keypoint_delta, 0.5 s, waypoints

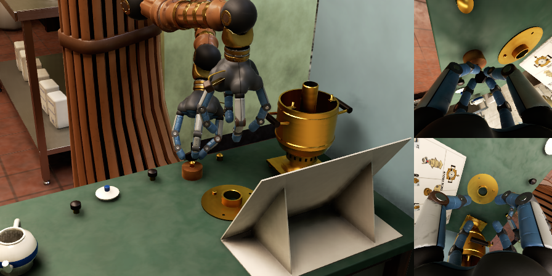R 82 667 1276, 0 100 0, -14 0 99, 79, tips 0 -49 178, 49 0 179, 0 49 179, -49 0 179. L -11 836 1424, -10 80 -58, 100 8 -5, 31, tips 0 16 177, 22 0 178, 0 -35 185, -23 0 179. Base. Camera 908, 1 48 88, 100 -3 0

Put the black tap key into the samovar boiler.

R501500500500500496499500504t500500500i500500500m500501500r500500500 L503458503485499500514502499t500494498i500500500m499509496r500500500
